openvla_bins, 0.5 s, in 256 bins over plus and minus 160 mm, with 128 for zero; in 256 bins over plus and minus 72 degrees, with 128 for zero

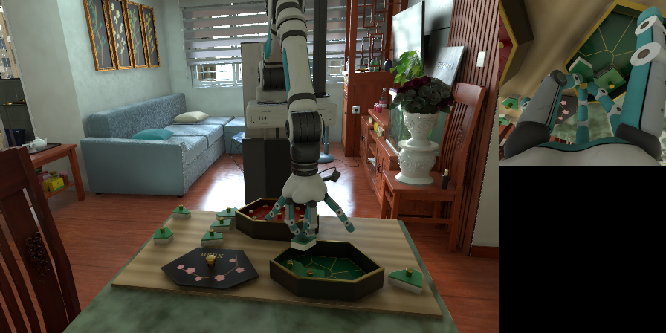R 133 155 804, 5 95 31, -39 30 -87, 11, tips 0 -13 146, 102 -33 138, 8 12 146, -8 10 147, -103 -33 138. Base. Camera 514, -5 -95 -31

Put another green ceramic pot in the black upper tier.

129 149 138 128 127 128 0 128 128 128 128 128 128 128 128 128 128 128 128 128 128 128 128 128 128
